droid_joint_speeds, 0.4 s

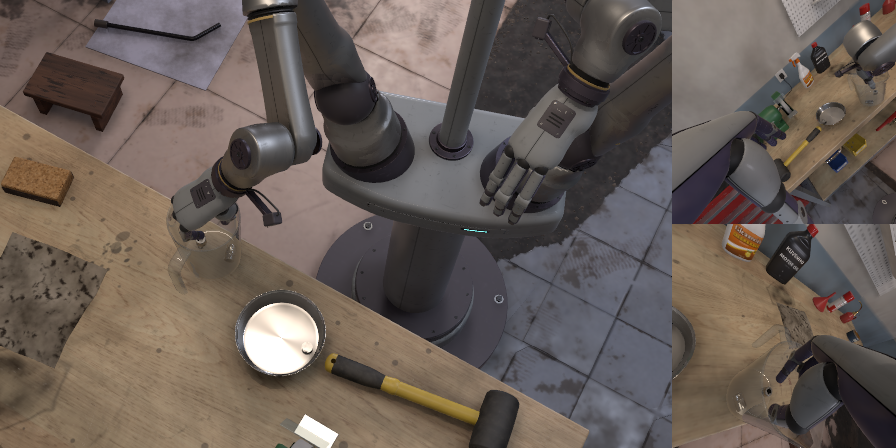R joints -11 -2 131 -58 67 94, 345 -373 109, -23 -1 -97, 54 -84 -12, 11, tips 16 27 137, 25 75 138, 5 35 91, -11 29 82. L joints -65 -5 93 -30 79 35, 287 81 365, 0 0 -100, -90 45 0, 106, tips 17 12 136, 28 -115 137, 5 -116 138, -18 -116 134. Camera 938 -63 1419, -44 -7 -90, -21 98 2

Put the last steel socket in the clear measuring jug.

[-0.06, -0.03, -0.11, 0.07, 0.11, -0.10, 0.89, 0.000, 0.000, 0.000, 0.000, 0.000, 0.000, 0.000, 0.001, 0.010, 0.000, 0.001, 0.005, 0.00, 0.00, 0.00, 0.00, 0.00, 0.00, 0.00, 0.000, 0.000, 0.000, 0.000, 0.000, 0.000, 0.000, 0.000, 0.000, 0.000, 0.000, 0.000]
